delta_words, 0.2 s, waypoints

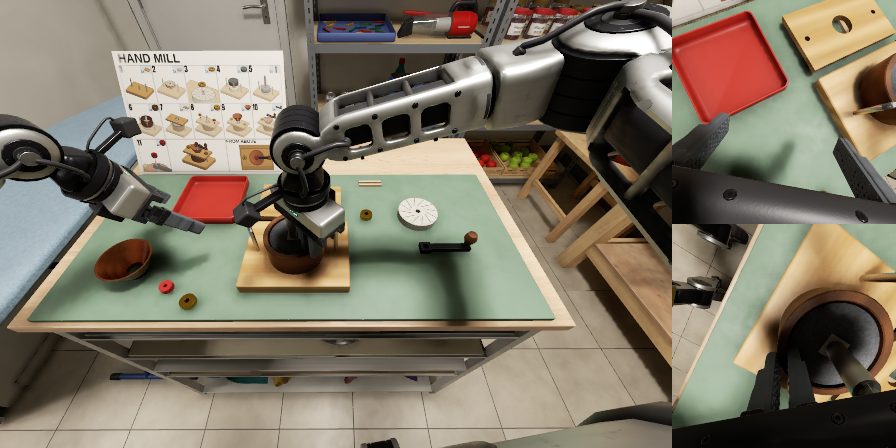R -43 373 269, -1 100 0, -71 -1 70, 10. L -288 347 331, 31 87 37, 77 0 -64, 110. Base. Head -8 49. Camera 474, 0 76 65, 100 0 0

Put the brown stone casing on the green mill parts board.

R up 20 tipaway 0 close 10 L right 0 B500500500 E500500
